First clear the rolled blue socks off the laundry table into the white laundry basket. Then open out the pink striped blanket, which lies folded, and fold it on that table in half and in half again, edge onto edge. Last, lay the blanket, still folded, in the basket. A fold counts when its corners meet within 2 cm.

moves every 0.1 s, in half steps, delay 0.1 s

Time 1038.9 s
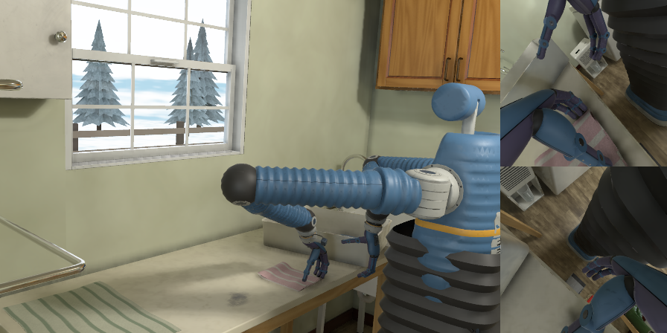C510 R608659691444567549550574455116t515473638i523610642m506611642r490611637e648585790 L570674678489599489434484426091t515511644i523405642m506406642r489405637e502568572

L509478505
L506468502
L499466502
L490472502501500498500
L477482502504500495500e502492473
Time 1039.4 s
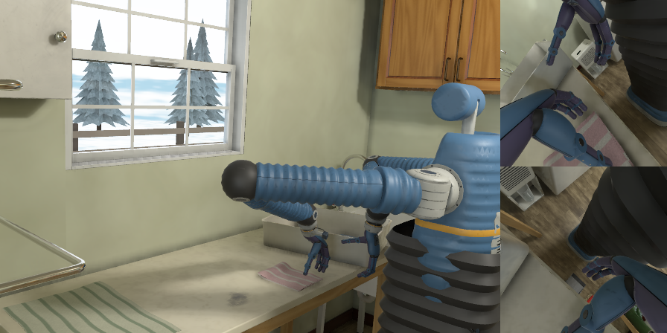C510 R608659691444567549550574455116t515473638i523610642m506611642r490611637e648585790 L570668679489599489434484426091t515511644i523406642m506406642r489405637e502566572

L465494501507500492500e505502464
L460500500509500492500e505510457
L460502500509500492500e505514457
L460502500508500494500e506512466
L459502502508500494500
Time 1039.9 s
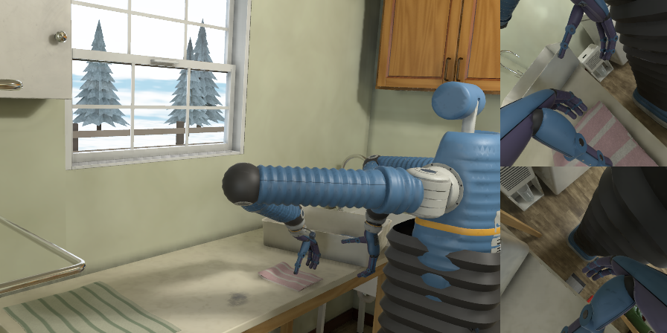C510 R608658691444567549550574455116t515473638i523610642m506611642r490611637e648584790 L560667679496600496433494426091t515511644i523406642m506406642r489405637e504566563

L462502501508500494500
L466500500505500494500
L482500500503500497500
L494498500
hold
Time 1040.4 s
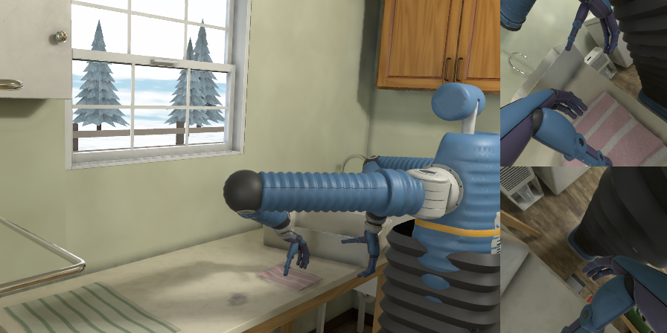C510 R608659691444567549550574455116t515473638i523610642m506611642r490611637e649585790 L552668680500600501433501426091t515512644i523406642m506406642r489405637e505570555

hold
hold
hold
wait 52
L503514500
L503532500
